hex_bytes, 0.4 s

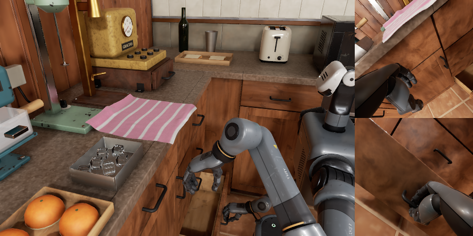R 271 1135 1017, -34 93 10, -89 -36 27, 0, tips 17 42 121, 25 58 124, 6 55 124, -14 60 121. L 76 520 594, 8 100 -3, 95 -8 -29, 42, tips 17 -18 124, 26 -76 124, 6 -76 125, -15 -76 121. Camera 1301, 0 44 90, 100 1 0

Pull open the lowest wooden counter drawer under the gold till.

8038028018008017FEC7C7F97948118028298098008768067FB8538047FD8028008008007FE90E800800800800800800800800800800800800
